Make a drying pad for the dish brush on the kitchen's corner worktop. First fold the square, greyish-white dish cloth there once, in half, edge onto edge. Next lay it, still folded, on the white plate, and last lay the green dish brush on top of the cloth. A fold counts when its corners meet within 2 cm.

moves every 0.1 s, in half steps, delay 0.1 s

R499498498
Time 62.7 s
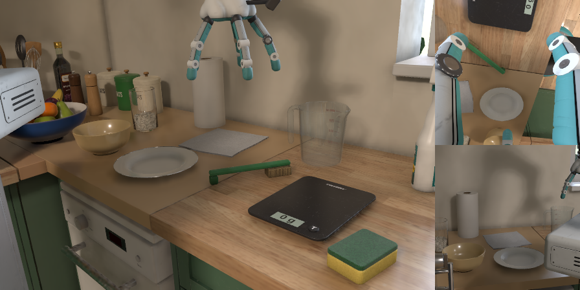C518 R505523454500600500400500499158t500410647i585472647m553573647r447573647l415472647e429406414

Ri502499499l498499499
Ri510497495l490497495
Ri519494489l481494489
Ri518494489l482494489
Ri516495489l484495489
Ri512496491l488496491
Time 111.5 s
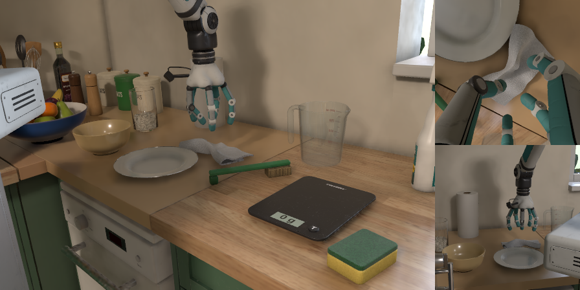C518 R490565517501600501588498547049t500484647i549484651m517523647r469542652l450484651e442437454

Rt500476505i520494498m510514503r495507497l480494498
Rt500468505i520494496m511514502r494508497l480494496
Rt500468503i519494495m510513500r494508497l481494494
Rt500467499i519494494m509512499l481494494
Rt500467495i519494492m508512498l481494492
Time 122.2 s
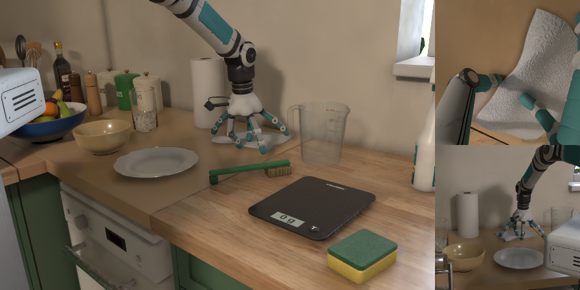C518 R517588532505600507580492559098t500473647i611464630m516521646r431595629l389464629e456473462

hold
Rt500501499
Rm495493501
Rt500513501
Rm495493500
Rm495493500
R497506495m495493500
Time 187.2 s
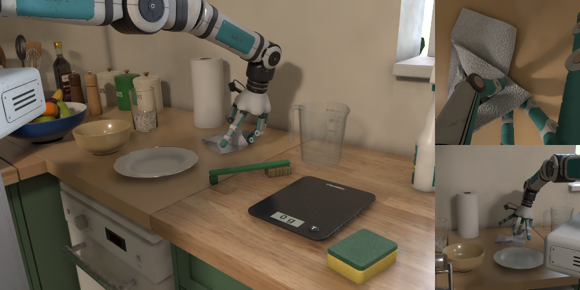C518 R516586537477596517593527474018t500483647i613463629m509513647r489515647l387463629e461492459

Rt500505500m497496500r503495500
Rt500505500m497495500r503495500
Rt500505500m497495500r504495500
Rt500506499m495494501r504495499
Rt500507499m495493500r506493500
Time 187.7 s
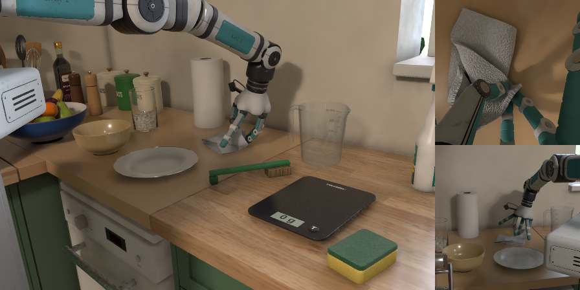C518 R516586537477596517593527474008t500488648i613463629m506508649r492511649l387463629e461492459

Rt500503498m494492498r506492500
Rr507490498
Rm497495498r507491497
Rt500511495i499500501m493492495r507491494
Rt500524485i497501503m485482486r514482485l503501502
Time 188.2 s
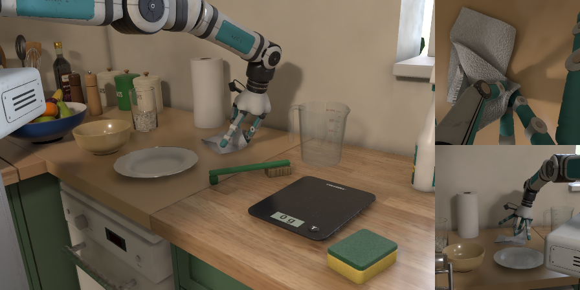C518 R516586537477596517593527474004t500487649i613463629m506505651r494506651l387463629e461492459

Rt500535474i494502505m479473476r521473475l506502505
Rt500537470i493502506m477470472r523470471l508503507
Ri494502505m477471472l506502505
Ri494502505l503501503
Ri494502505l502501501
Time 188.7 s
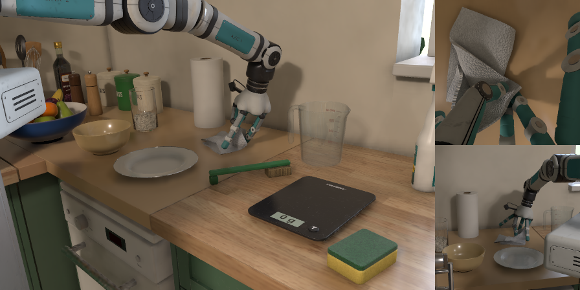C518 R516586537477596517593527474001t500489648i606466636m505504650r495506650l398467638e461492459

Ri494502504l502500501
Ri497501502l503501502
Rl505502503
Ri497501502
hold
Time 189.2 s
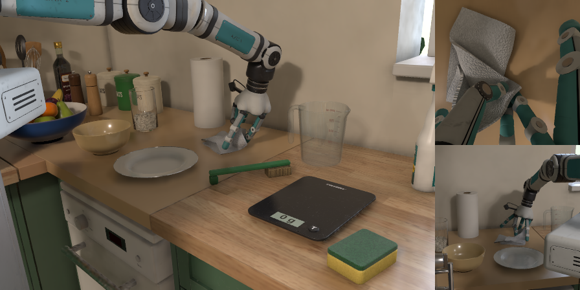C518 R516586537477596517593527474001t500489648i600468640m505505650r495506650l403469641e461492459

Rl503501502
Rl504501502
Rl503501501
hold
Rl502500501
Ri499500500l503501501
hold
Ri499500501
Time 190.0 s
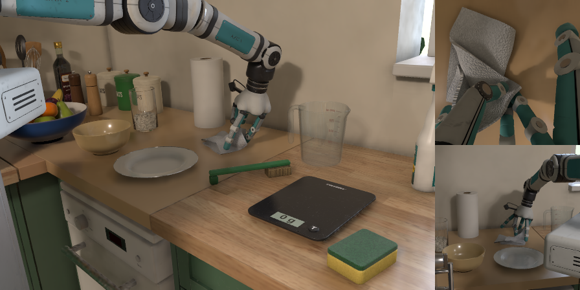C518 R516586537477596517593527474001t500489648i595469642m505505650r495506650l411471645e461492459

Ri497501502
Ri498501501
Ri502500499
Ri501500499
hold
Ri501500499
R496490498500500497500i499500500
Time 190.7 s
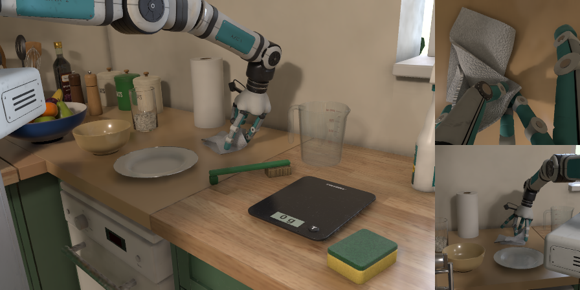C518 R516586537477596517593527474001t500489648i595469643m505505650r495506650l411471645e461492459

R492474499497498492500i497501501
R486452500494494485500
R478434501491490477500i496501502
R474422501491488474500t500535471i497501501
R471416501491488477500
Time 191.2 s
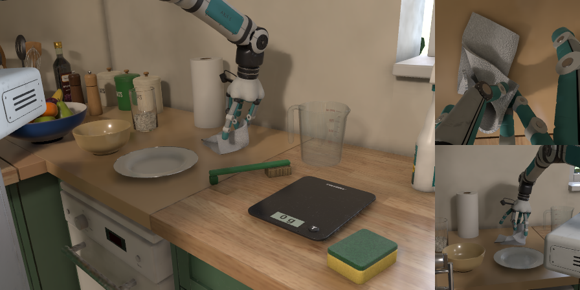C518 R512573537491599511597511479001t500489648i590471645m505505650r494506650l411471645e456469461

R468416500490488480500
R467414502491486484500
R464414501493486490500
R460412502494484495500
R457412501494484499500
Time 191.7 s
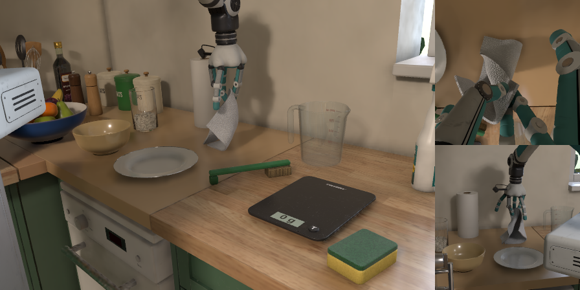C518 R504551538503600505600497491001t500490647i589471645m505505650r494506650l411471645e445448460

R454412501494482502500
R453414499495484503500
R448420500495484503500
R444430501497484502500
R436444499497486502500
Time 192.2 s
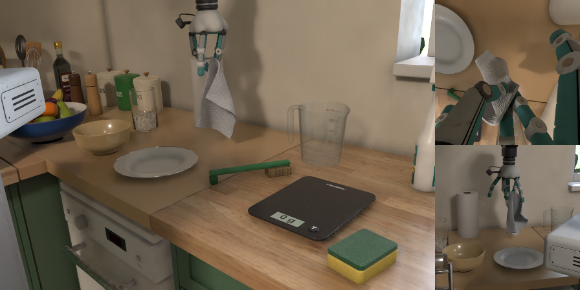C518 R491530538501600501600499507001t500490647i589471645m504505650r494506651l411471645e437435456

R431454500498490501500
R430466498498490501500
R429474497498492501500
R429482497500492503500
R439486497501494502500
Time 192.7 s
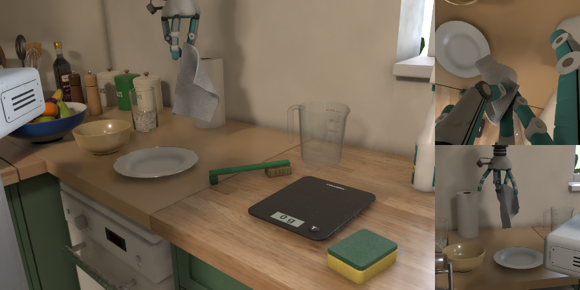C518 R472522538500600500599500516001t500490647i589471645m504505650r493506651l411471645e427425453

R454488498500496500500
R472492498
hold
R498498497
hold
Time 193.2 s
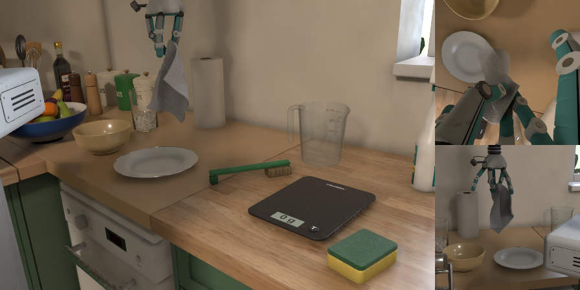C518 R465520538500600500598500517001t500490647i589471645m504505650r493506651l411471645e424423451

hold
hold
hold
hold
hold
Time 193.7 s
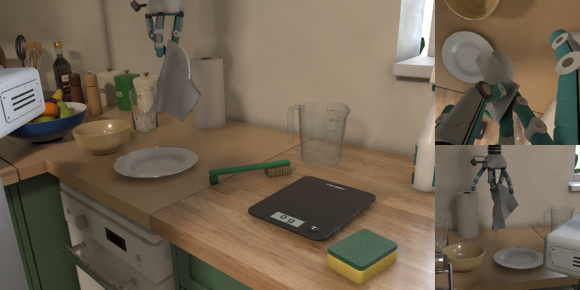C518 R465520538500600500598500517001t500490647i589471645m504505650r493506651l411471645e424423451

hold
hold
hold
hold
hold
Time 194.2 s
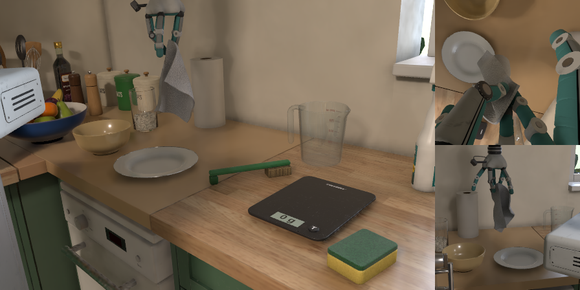C518 R465520538500600500598500517001t500490647i589471645m504505650r493506651l411471645e424423451

hold
hold
hold
hold
hold
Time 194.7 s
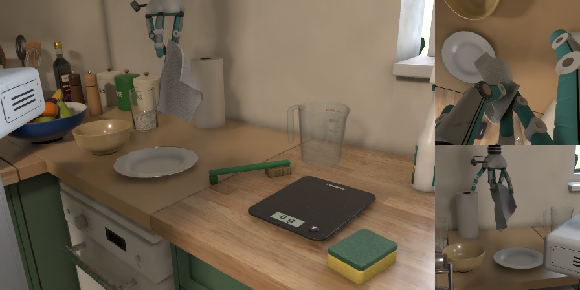C518 R465520538500600500598500517001t500490647i589471645m504505650r493506651l411471645e424423451

hold
hold
hold
hold
hold
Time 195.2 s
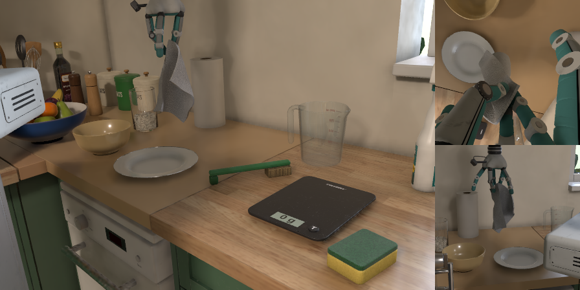C518 R465520538500600500598500517001t500490647i589471645m504505650r493506651l411471645e424423451

hold
hold
hold
hold
hold
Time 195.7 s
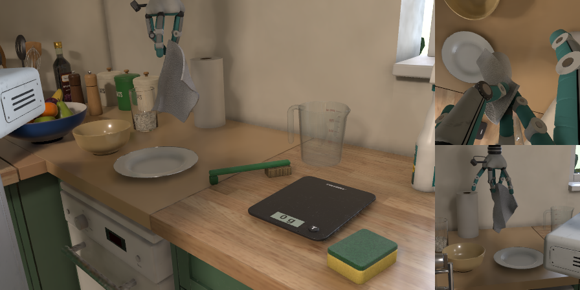C518 R465520538500600500598500517001t500490647i589471645m504505650r493506651l411471645e424423451

hold
hold
hold
hold
hold
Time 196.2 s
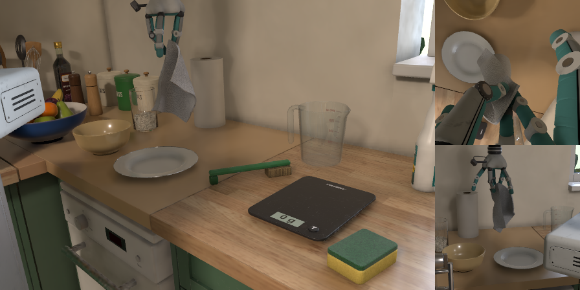C518 R465520538500600500598500517001t500490647i589471645m504505650r493506651l411471645e424423451

hold
hold
hold
hold
hold
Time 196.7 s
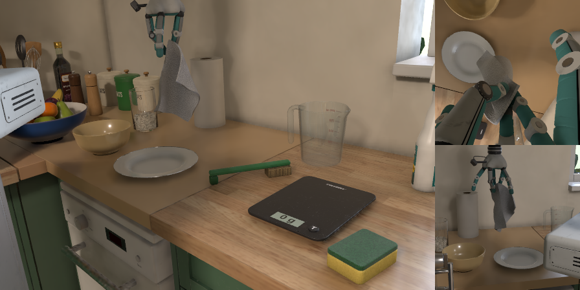C518 R465520538500600500598500517001t500490647i589471645m504505650r493506651l411471645e424423451

hold
hold
hold
hold
hold
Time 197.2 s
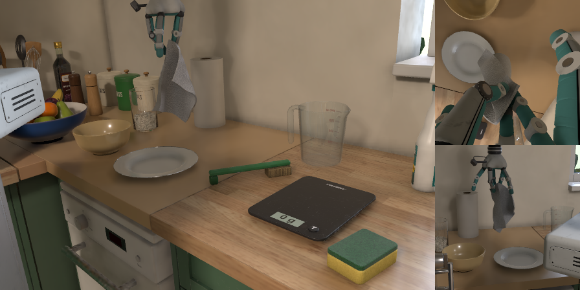C518 R465520538500600500598500517001t500490647i589471645m504505650r493506651l411471645e424423451

hold
hold
hold
hold
hold
